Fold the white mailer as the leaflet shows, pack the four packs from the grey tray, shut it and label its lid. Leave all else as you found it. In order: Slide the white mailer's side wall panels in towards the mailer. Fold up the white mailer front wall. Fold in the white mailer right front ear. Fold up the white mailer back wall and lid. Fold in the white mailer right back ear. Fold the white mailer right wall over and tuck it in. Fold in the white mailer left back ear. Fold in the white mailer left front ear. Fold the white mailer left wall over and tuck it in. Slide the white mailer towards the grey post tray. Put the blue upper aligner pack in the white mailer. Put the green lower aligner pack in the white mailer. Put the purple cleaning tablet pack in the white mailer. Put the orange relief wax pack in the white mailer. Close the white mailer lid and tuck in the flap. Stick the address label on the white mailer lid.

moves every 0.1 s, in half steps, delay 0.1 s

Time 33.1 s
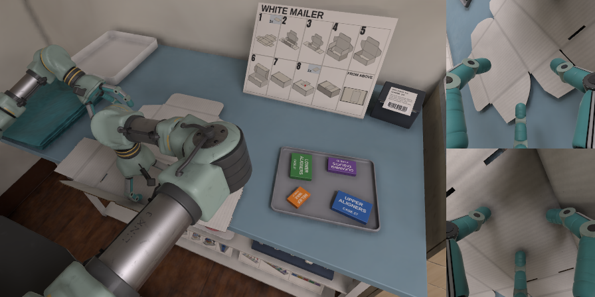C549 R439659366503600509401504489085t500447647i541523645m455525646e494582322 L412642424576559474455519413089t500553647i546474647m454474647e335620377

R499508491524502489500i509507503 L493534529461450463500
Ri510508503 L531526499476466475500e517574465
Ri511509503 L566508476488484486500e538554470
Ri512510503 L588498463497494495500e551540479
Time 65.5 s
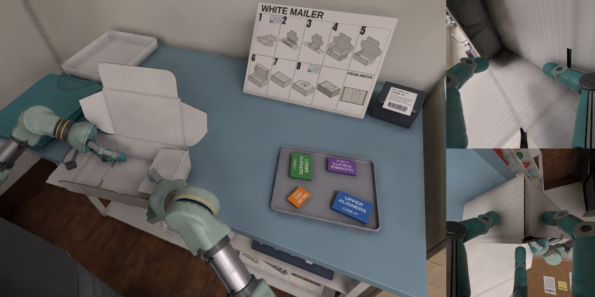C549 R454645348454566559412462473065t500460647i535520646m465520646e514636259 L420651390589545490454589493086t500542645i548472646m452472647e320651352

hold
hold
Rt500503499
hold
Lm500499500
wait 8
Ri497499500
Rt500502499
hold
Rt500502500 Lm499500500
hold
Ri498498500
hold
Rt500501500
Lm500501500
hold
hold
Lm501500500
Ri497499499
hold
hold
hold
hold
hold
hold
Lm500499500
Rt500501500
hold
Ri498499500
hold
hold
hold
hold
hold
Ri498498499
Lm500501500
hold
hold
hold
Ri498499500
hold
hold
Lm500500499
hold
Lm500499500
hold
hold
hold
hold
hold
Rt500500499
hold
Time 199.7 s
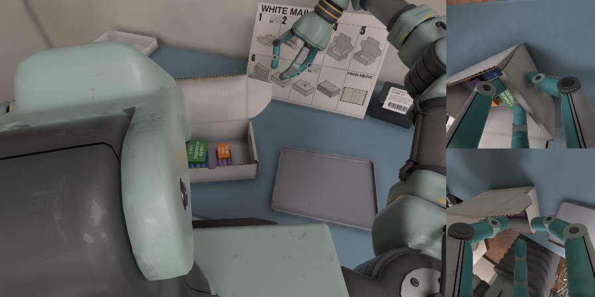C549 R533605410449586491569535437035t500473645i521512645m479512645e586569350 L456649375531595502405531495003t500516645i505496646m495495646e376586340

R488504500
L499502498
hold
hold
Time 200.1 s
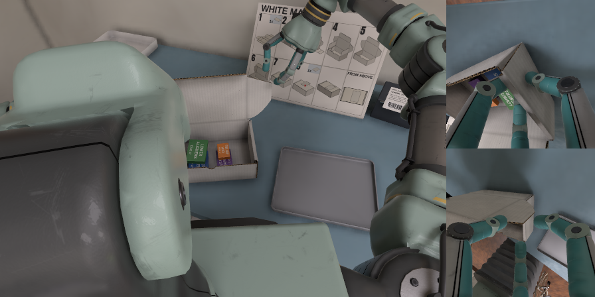C549 R530607412453588494577538449043t500470646i525515646m475515646e585569351 L456649375531595502405531495003t500516645i505496646m495495646e376586340

R488518496
R477540494
R465560494
R464564493t500504500i497498500m503498500
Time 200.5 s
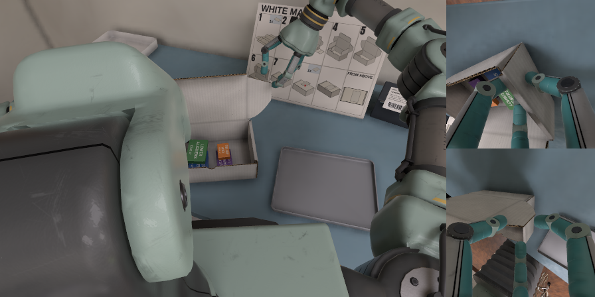C549 R528611411453588494577538449043t500470646i525515646m475515646e585571351 L456649375531595502405531495003t500515645i505496646m495495646e376586340

R472548490i496498500m504498500
R483526489t500505500i496498500m504498500
R493508490t500504500i496498500m504498500 Lt500477487
R499500491502504499500t500504500i496498500m504498500
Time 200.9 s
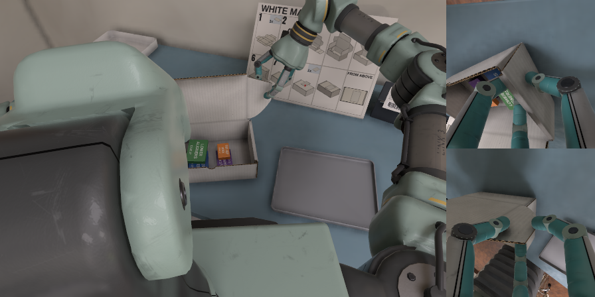C549 R524618410453588494577538449034t500475646i522513646m478513646e585576352 L456649375531595502405531495003t500515645i505496646m495495646e376586340

R496498483502522499500t500504500i496498500m504498500
R495498474501544502500t500504500i496498500m504498500
R494496466501562502500t500504500i496497500m504497500
R492494462502572503500t500504500i496497500m504497500
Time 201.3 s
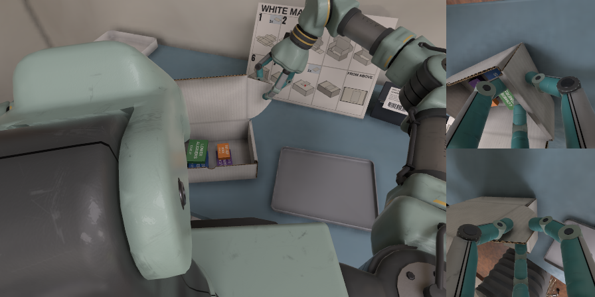C549 R524618408453588500571538440024t500480646i518510647m483510646e588577350 L456649375531595502405531495003t500515645i505496646m495495646e376586340

R489494462502574503500t500504500i495498500m504497500
R485494462502574503500t500504500i494498500m504498500 Lm527518475
R481494464502574503500t500504500i494498499m504498500
R477496465504576502500t500504500i494498499m504498500
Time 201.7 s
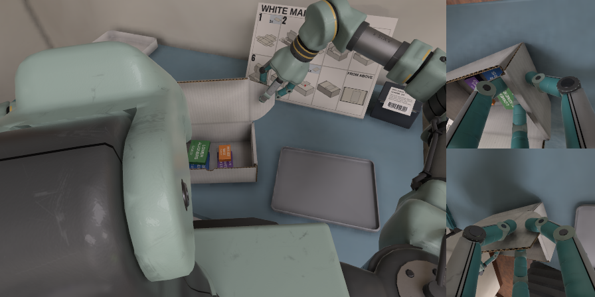C549 R522618403457588522539540417013t500486646i514506647m488507647e598581343 L456649375531595502405531495003t500516645i505496646m495495646e376586340

R474496467504576502500t500504500i494498499m505497500
R470498469506576501500t500505500i498501499m500500499
R468498473506576501500t500505500m499500499
R464498478504576499500t500505500
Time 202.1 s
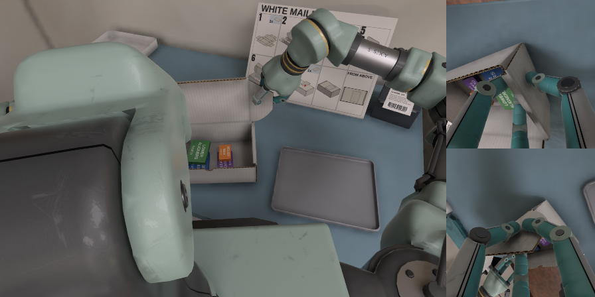C549 R519618399469587539503542409007t500492647i513504647m490507646e598580344 L456649375531595502405531495003t500516645i505496646m495495646e376586340

R462498479504576499500t500501500i497502500m500499500
R460496483506576498500t500506496i487496495m510494495
R460498486506574498500t500514491i478490487m520488487
R459498489508574497500t500519487i474488481m524486481
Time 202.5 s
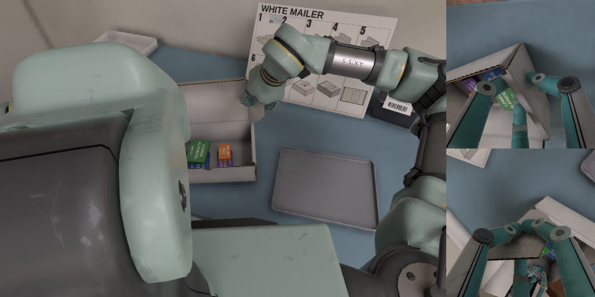C549 R515617397484586549473544415002t500494646i510503646m491505645e592578348 L456649375531595502405531495003t500516645i505497646m495495646e376586340

R460500493505574497500m522486483e395446545
R457500497504576495500m522486483e383430541 Lm526517476
R458500501501576494500e372420534 Lm527517475
R458500506501576494500e367424527 Lt500476486
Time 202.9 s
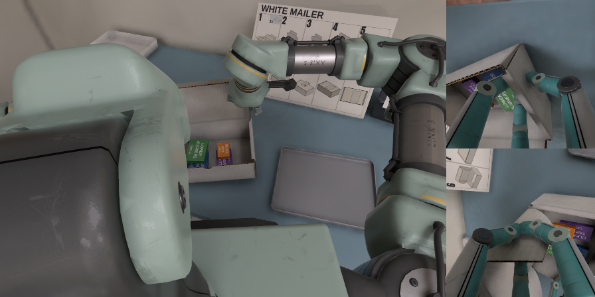C549 R510617397506584554443547433000t500494645i508501644m492505645e578571354 L456649375531595502405531494003t500516645i505497646m495496645e376586340

R461506506497576492500e366436521
R462510508496574491500e362448516
R469510504495556492500e390464510 Lm527516476
R480508499496530493500
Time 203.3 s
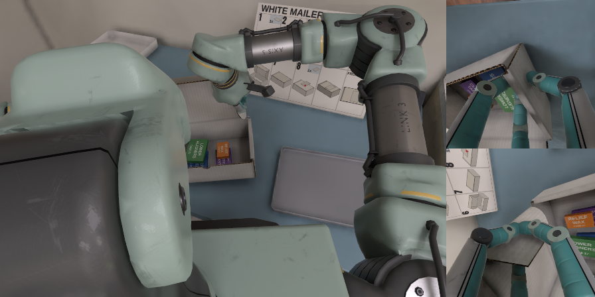C549 R505617399528583549421549462001t500493646i507500644m489500645e557558358 L455649375531595502405531494003t500517646i505498646m495497645e376586339

R499506491495494496500
R517506486493462497500
R531506482492438498500
R536502481493428500500t500515491i483493489m520492487
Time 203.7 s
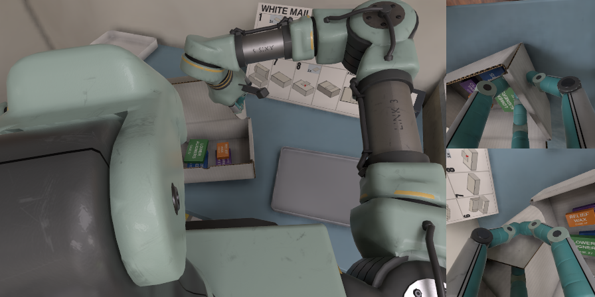C549 R505617398525583550424549457000t500493646i506501644m489500645e557557357 L455649375531595502405531494003t500517646i505497646m495496645e376586339

R541498485494422502500t500505498i494497497m507497497
R542496491495420503500t500498500i501499500m499500500
R543498496496420505500t500497500i502500499m498500499
R543496500496422505500t500500499i499499499m501499499
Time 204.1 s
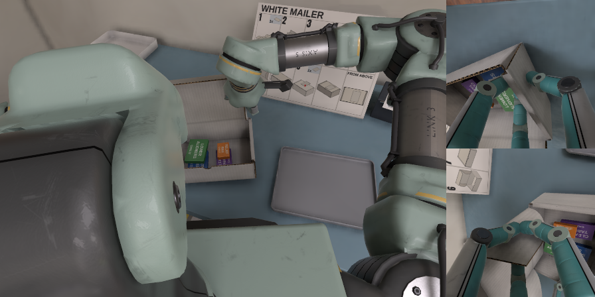C549 R510618397503585553448547429004t500491646i509501645m487501646e575560353 L456649375531595502405531495003t500516646i505497646m495496645e376586340

R544486498495424503500t500500499i499500499m501500499
R544470495495432503500t500494500i504503500m496503500
R542442477497448502500t500482500i513510501m487511500
R538420463497466502500t500482500i512510502m488512501
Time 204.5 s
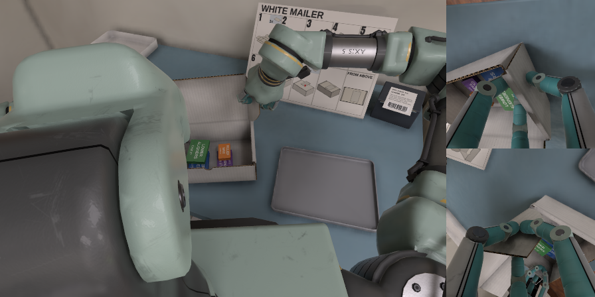C549 R516616396482586548478544413011t500487646i511503644m485503645e592566346 L456649375531595502405531495003t500516645i505497646m495496645e376586340

R526428464t500490500i509508502m494508501
Rt500498501 Lm527518475
R504480488t500501501
hold
